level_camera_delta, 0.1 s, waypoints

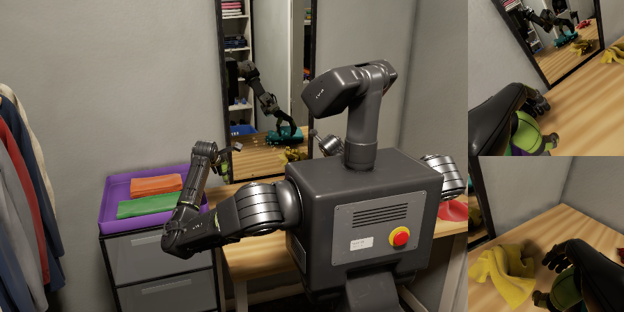R 354 671 1342, -23 91 34, 83 0 56, 45, tips 15 17 124, 21 77 125, 4 77 125, -12 77 121, -28 80 109. L -62 593 1185, 21 96 18, 1 19 -98, 40, tips 14 -20 124, 21 -74 125, 4 -74 125, -12 -75 122, -27 -76 109. Base. Camera 1580, -2 40 92, 100 6 0

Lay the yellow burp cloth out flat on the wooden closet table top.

R497511512500500500499t500500500i500500500m500499500r500500500l500500500 L501500500500500500501t500500500i500501500m500501500r500501500l500500500 B500500500
